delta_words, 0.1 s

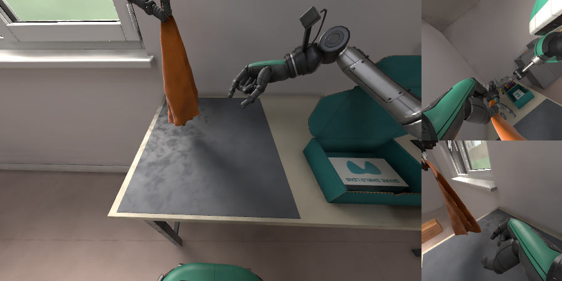R 74 227 368, -61 69 -39, -54 1 84, 27, tips 15 18 124, 15 76 125, 6 44 74, -10 40 66, -21 39 59. L -84 36 341, 57 81 -11, -80 58 17, 0, tips 17 -41 123, 17 -54 124, 7 -45 63, -10 -43 56, -22 -42 51. Base. Head 3 34. Camera 396, -1 74 67, 100 1 0

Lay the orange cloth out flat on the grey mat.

R left 5 down 1 away 7 tipnear 1 tipleft 2 close 1t500500500i500501500m501500500r500500500l500500501 L left 2 near 3 cw 4 tipleft 1t502470484i506528484m500500500r501500500l501500500 B500500500 E500500
